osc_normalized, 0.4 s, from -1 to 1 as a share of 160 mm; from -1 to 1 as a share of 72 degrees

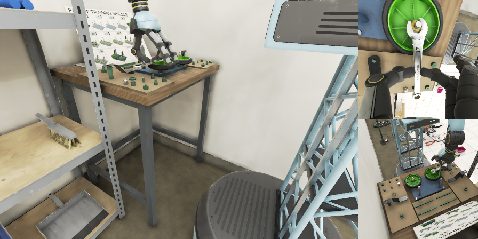R 591 2 873, -20 -1 -98, -98 -6 20, 9, tips 0 -19 158, 30 95 176, 0 14 161, -30 95 176. Base. Camera 149 586 1012, 40 -78 -49, -88 -48 3

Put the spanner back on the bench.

[0.048, 0.006, 0.003, 0.001, 0.001, -0.060, 1.00, 0.000, 0.000, 0.000, 0.000, 0.000, 0.000, 0.000, 0.000, 0.000, 0.000, 0.000, 0.000, 0.000, 0.000, 0.000]
